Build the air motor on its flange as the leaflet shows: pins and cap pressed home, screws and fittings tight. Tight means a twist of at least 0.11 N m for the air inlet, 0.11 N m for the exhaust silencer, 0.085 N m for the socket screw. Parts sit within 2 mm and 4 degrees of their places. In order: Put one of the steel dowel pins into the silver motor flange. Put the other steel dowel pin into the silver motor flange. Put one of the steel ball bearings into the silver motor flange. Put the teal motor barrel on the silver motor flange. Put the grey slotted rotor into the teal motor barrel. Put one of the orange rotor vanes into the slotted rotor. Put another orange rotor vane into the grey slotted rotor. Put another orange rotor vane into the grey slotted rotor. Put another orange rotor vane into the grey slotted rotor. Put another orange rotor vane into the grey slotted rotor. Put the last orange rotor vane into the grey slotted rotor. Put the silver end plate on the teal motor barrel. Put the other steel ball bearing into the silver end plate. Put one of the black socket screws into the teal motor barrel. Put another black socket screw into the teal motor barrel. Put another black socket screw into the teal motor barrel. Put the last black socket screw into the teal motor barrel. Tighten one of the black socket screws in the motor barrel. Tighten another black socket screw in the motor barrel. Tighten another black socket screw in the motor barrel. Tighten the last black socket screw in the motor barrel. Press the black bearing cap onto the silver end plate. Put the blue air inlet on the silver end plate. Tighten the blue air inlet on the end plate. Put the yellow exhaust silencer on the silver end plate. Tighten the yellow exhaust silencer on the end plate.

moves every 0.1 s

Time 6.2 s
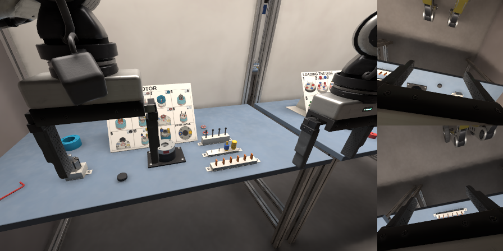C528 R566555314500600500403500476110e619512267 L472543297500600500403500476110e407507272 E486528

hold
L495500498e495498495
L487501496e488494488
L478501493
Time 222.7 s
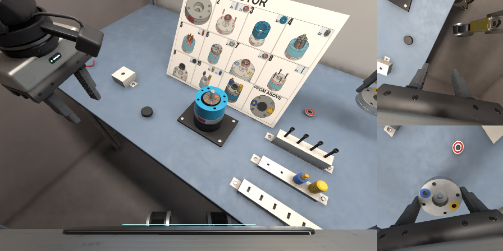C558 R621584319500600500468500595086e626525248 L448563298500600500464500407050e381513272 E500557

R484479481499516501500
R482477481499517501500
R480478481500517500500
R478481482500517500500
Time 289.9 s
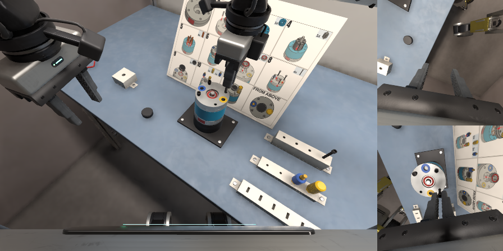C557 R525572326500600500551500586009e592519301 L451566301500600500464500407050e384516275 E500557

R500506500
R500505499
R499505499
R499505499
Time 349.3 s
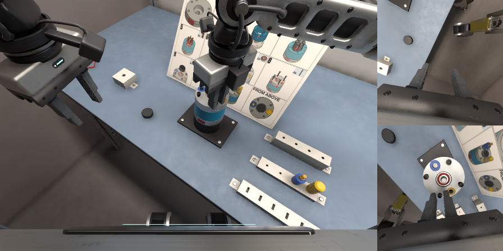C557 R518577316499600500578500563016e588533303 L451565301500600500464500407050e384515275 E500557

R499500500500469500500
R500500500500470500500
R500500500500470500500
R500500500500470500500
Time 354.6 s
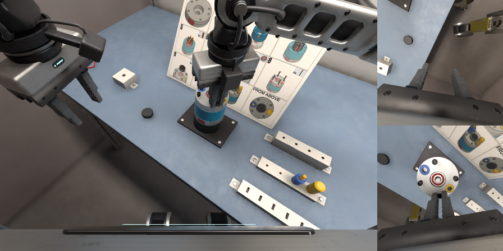C557 R517578317500600500598500519009e587536304 L451566301500600500464500407050e384516275 E500557

R500500500500539500500
R500500500500539500500
R500500500500539500500
R500500500500540501500
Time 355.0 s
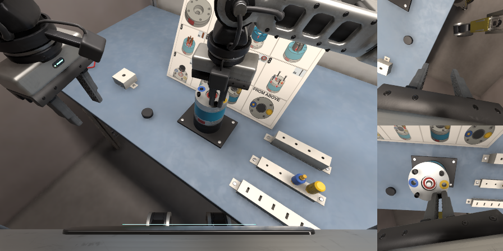C557 R517578317500600501592500461009e587536304 L451566301500600500464500407050e384516275 E500557

R500500500500540501500
R500500500499539500500
R500500500499539500500
R500500500500530500500
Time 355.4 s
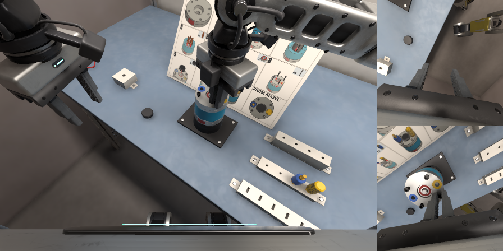C557 R517578317500600500554500416009e587538304 L451566301500600500464500407050e384516275 E500557

R500500500500514500500
R500500500500504500500
hold
hold
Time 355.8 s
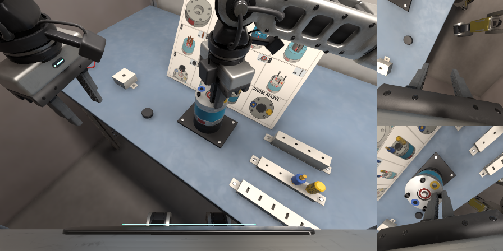C557 R517578317500600500542500409009e587538303 L451566301500600500464500407050e384516275 E500557

R500500500500500500508
hold
hold
hold
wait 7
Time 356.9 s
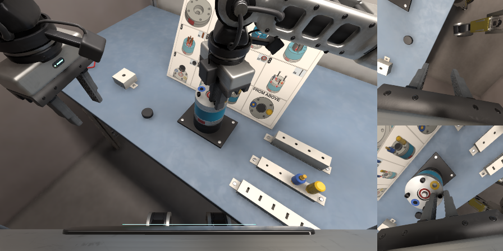C557 R517578317500600500542500409017e587538303 L451566301500600500464500407050e384516275 E500557

R500500500500493500500
R500500500500481500500
R500500500500472500500
R500500500500469500500
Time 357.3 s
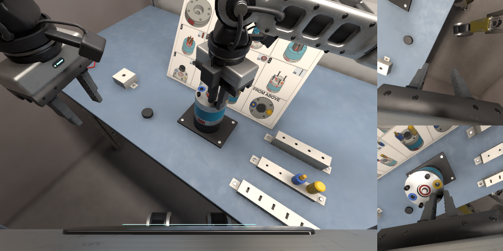C557 R517578316500600500568500426017e587537304 L451566301500600500464500407050e384516275 E500557

R500500500500470500500
R500500500500470500500
R500500500500470500500
R500500500500469500500
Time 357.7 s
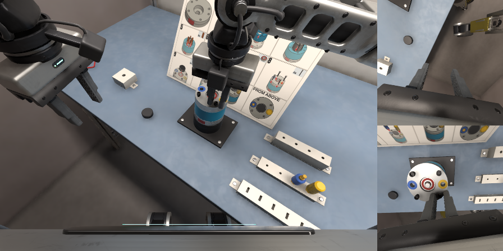C557 R517579316500600500593500464017e587537304 L451566301500600500464500407050e384516275 E500557

R500500500500469500500
R500500500500470500500
R500500500501470500500
R500500500501470500500
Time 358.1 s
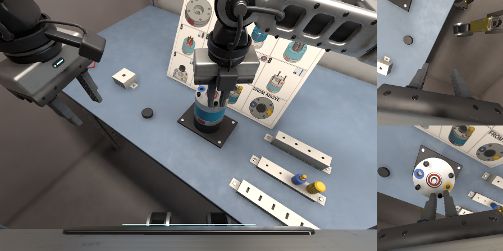C557 R517578316500600500599500510017e587536304 L451566301500600500464500407050e384516275 E500557

R500500500500470500500
R500500500500469500500
R500500500500469500500
R500500500500470500500
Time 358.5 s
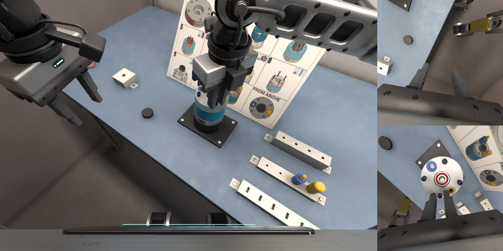C557 R517578316500600500584500554017e587536304 L451566301500600500464500407050e384516275 E500557

R500500500500470500500
R500500500500470500500
R499500500500469500500
R499500500500469500500
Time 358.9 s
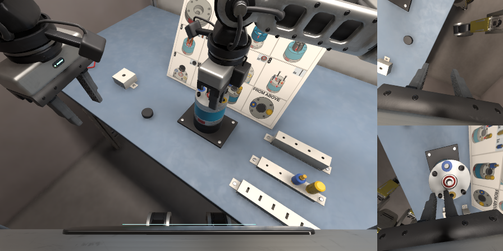C557 R517577316500600500551500586017e588534303 L451565301500600500464500407050e384515275 E500557

R500500500500470500500
R500500500500470500500
R500500500500470500500
R500500501500469500500
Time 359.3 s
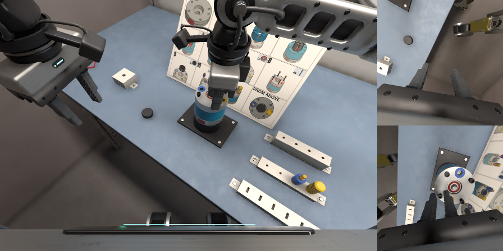C557 R517579317500600500507500600017e587535304 L451566301500600500464500407050e384516275 E500557

R500500501500469500500
R500500500500470500500
R500500499500470500500
R500500499500477500500
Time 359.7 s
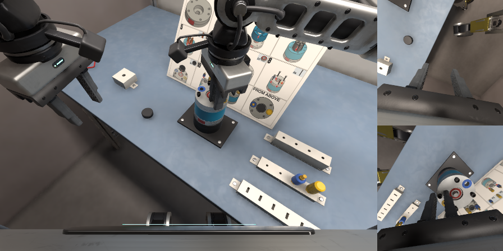C557 R517579316500600500463500593017e587535304 L451566301500600500464500407050e384516275 E500557

R500500500500489500500
hold
R501500500
hold
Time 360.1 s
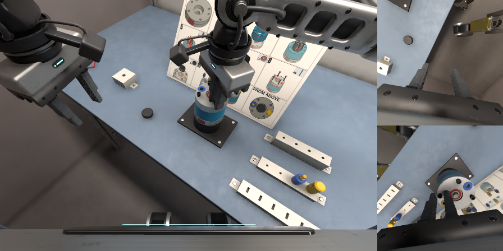C557 R517578317500600500458500591017e588535304 L451566301500600500464500407050e384516275 E500557

hold
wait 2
R500500500500500500496
hold
R500500500500500500497
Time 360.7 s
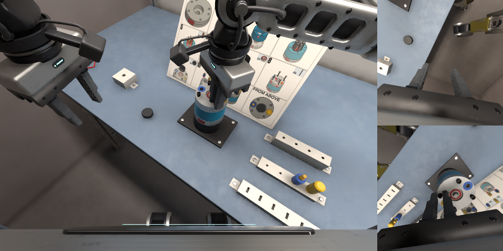C557 R517578316500600500458500591013e588535304 L451566301500600500464500407050e384516275 E500557

hold
R500500500500500500497
hold
hold
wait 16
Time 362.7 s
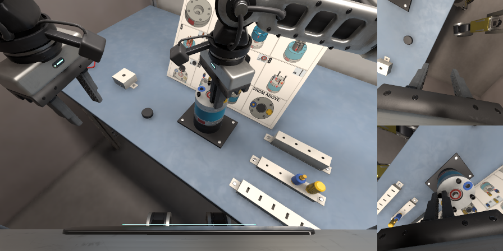C557 R517578317500600500458500591009e588535304 L451566301500600500464500407050e384516275 E500557

R500500500500509500500
R500500500500525500500
R500500500500535500500
R500500500500539500500
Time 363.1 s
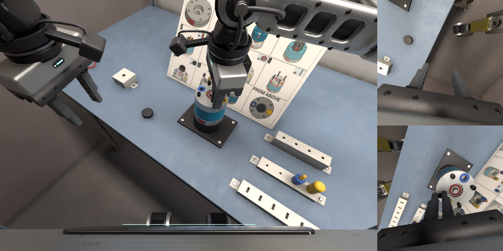C557 R517579317500600500496500600009e588535304 L451566301500600500464500407050e384516275 E500557

R500500500500539500500
R500500500500539500500
R500500500500539500500
R500500500500540500500
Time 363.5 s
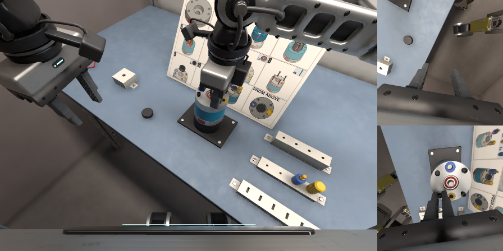C557 R517579317500600500553500585009e587536304 L451566301500600500464500407050e384516275 E500557

R500500500500540500500
R500500500500539500500
R500500500500539500500
R500500500500539500500
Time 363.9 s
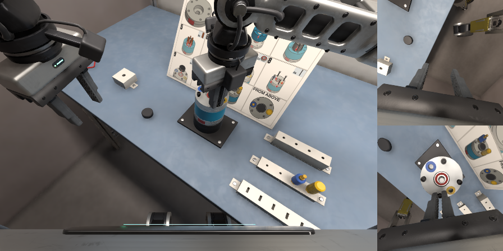C557 R517579316500600500592500540009e587537304 L451566301500600500464500407050e384516275 E500557

R500500500500539500500
R500500500500539500500
R500500500500540501500
R500500500500540501500
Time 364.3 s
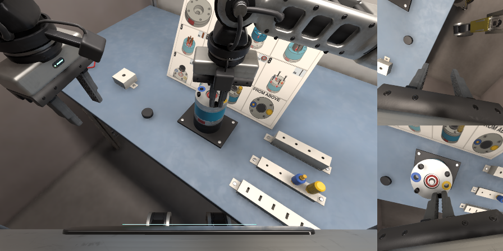C557 R517579316499600500598501481009e587538304 L451566301500600500464500407050e384516275 E500557

R500500500500539500500
R500500500500539500500
R500500500500539500500
R500500500499539500500
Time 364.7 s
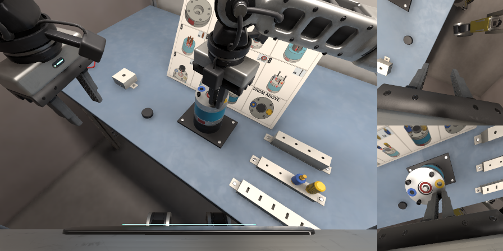C557 R517579316500600500571501429009e587539303 L451566301500600500464500407050e384516275 E500557

R500500500499539500500
R500500500500530500500
R500500500500515500500
hold
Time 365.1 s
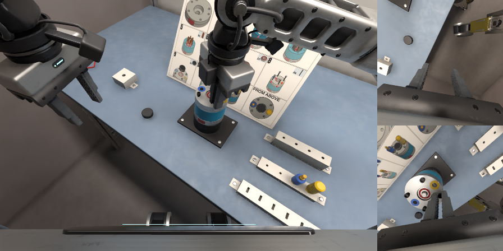C557 R517579316500600500542500409009e587539303 L451566301500600500464500407050e384516275 E500557

hold
R500500500500500500508
hold
hold
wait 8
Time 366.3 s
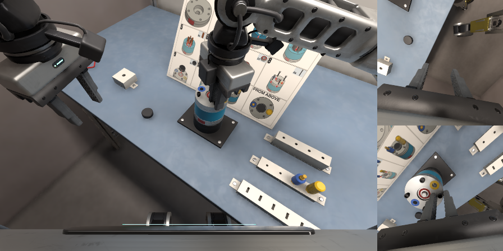C557 R517579316500600500541500409017e587539303 L451566301500600500464500407050e384516275 E500557

R500500500500493500500
R500500500500481500500
R500500500500472500500
R500500500500470500500
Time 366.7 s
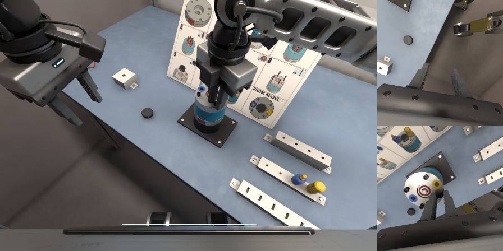C557 R517579316500600500563500422017e587539303 L451566301500600500464500407050e384516275 E500557

R500500500500470500500
R501500500500469500500
R501500500500469500500
R500500500500470500500
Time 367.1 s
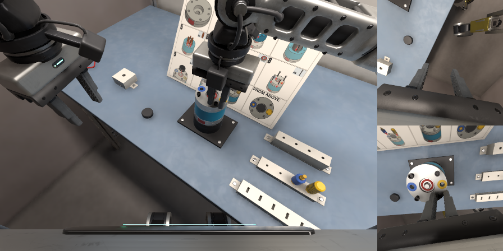C557 R517579317500600500591500459017e587538303 L451566301500600500464500407050e384516275 E500557

R499500500500470500500
R500500500500469500500
R500500500500469500500
R500500500500470500500
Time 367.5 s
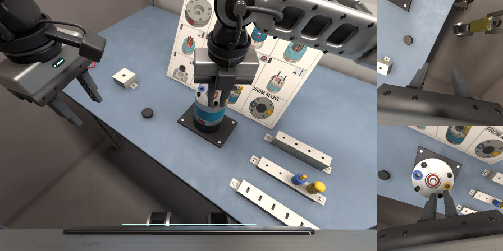C557 R517579317500600500600500504017e587538304 L451566301500600500464500407050e384516275 E500557

R500500500501470500500
R500500500501470500500
R500500500500470500500
R500500500500470500500
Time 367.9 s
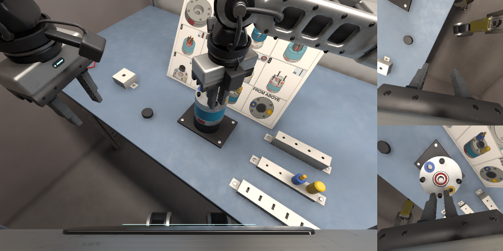C557 R518577316500600500588500548017e587536303 L451565301500600500464500407050e384515275 E500557

R500500500500469500500
R501500500500469500500
R501500500500470500500
R500500500500470500500
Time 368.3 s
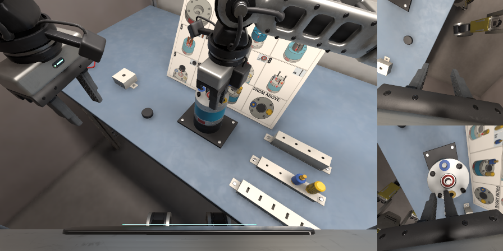C557 R517579316500600500557500582017e587536304 L451566301500600500464500407050e384516275 E500557

R499500500500470500500
R500500501500470500500
R500500501500469500500
R500500500500469500500
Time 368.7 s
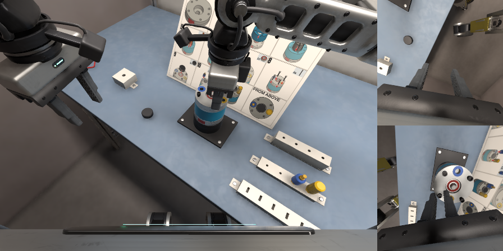C557 R517579317500600500514500599017e587536304 L451566301500600500464500407050e384516275 E500557

R500500499500470500500
R500500500500470500500
R500500500500469500500
R500500500500476500500
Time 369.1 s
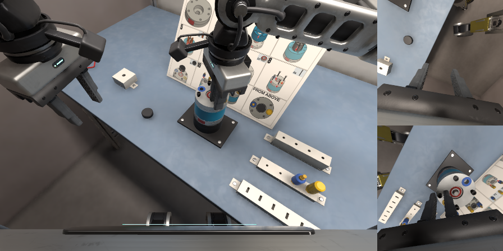C557 R518577316500600500468500595017e588534303 L451565301500600500464500407050e384515275 E500557

R500500500500489500500
hold
hold
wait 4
R499500500500500500496
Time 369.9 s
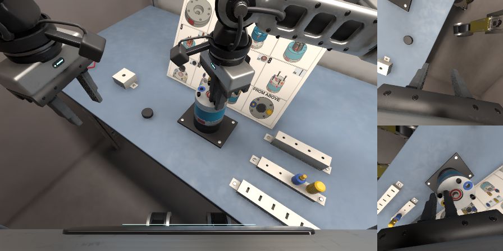C557 R517579317500600500458500591017e588535304 L451566301500600500464500407050e384516275 E500557

hold
R500500500500500500497
hold
R500500500500500500497
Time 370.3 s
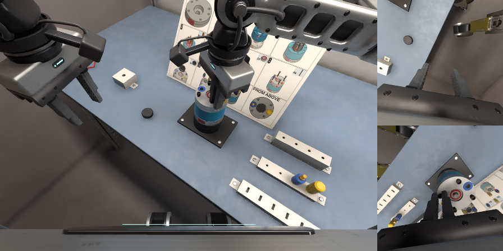C557 R517579316500600500458500591010e587535304 L451566301500600500464500407050e384516275 E500557

hold
hold
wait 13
R500500500500509500500
R500500500500525500500
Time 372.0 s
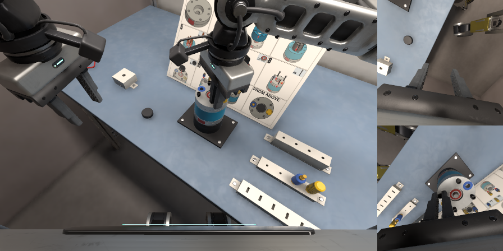C557 R517579316500600500463500593009e587535304 L451566301500600500464500407050e384516275 E500557

R500500501500536500500
R500500501500539500500
R500500501500539500500
R500500500500539500500
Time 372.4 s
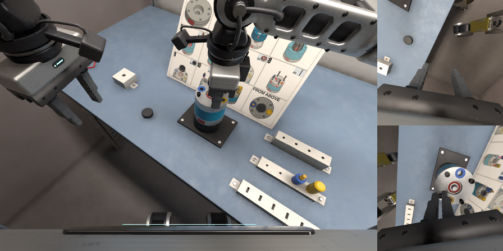C557 R517578316500600500519500598009e587535303 L451565301500600500464500407050e384515275 E500557

R500500500500539500500
R501500500500539500500
R501500500500540500500
R501500500500540500500
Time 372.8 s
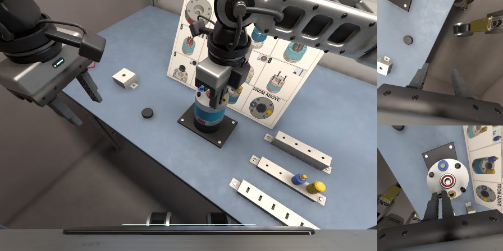C557 R517579317500600500571500570009e587537304 L451566301500600500464500407050e384516275 E500557

R500500500500539500500
R500500500500539500500
R500500500500539500500
R500500500500539500500
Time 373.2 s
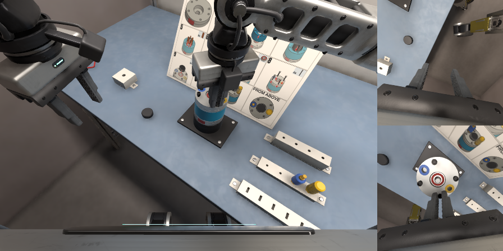C557 R517579317500600500598500518009e587538304 L451566301500600500464500407050e384516275 E500557

R500500500500539500500
R500500500500539500500
R500500500500540500500
R500500500500540500500
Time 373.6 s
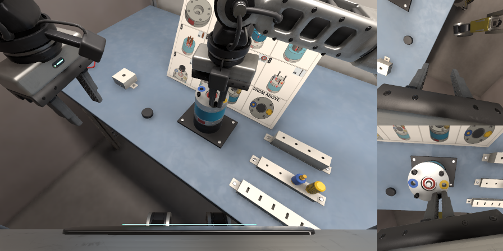C557 R517579317500600500591500459009e587539303 L451566301500600500464500407050e384516275 E500557

R500500500500539500500
R500500500500539500500
R500500500500539500500
R500500500500530500500
